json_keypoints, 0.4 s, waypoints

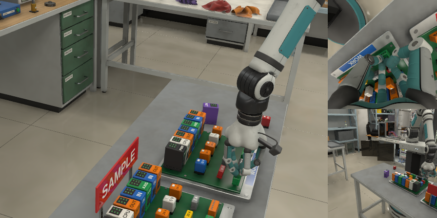R 365 372 45, 0 0 -100, 100 0 0, 2, tips 0 -8 147, 26 -9 109, 7 7 147, -7 7 147, -25 -8 108. Base. Camera 300 1332 685, 25 -85 -46, -94 -32 8
{"arm": {"points": [364.9, 372.5, 164.5, 353.4, 372.1, 44.5, 375.8, 372.1, 44.5], "thumb": [0.0, -8.0, 146.7], "index": [25.6, -8.5, 108.7], "middle": [6.8, 7.0, 147.4], "ring": [-6.7, 7.2, 147.4], "little": [-25.4, -8.4, 108.1]}, "base": [0.0, 0.0, 0.000]}

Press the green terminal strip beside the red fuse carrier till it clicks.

{"arm": {"points": [364.5, 371.9, 152.5, 354.2, 371.6, 32.6, 374.3, 371.6, 32.5], "thumb": [0.0, -7.9, 146.6], "index": [25.7, -8.7, 108.9], "middle": [4.8, 6.3, 146.6], "ring": [-4.6, 6.9, 146.8], "little": [-25.5, -7.9, 108.7]}}
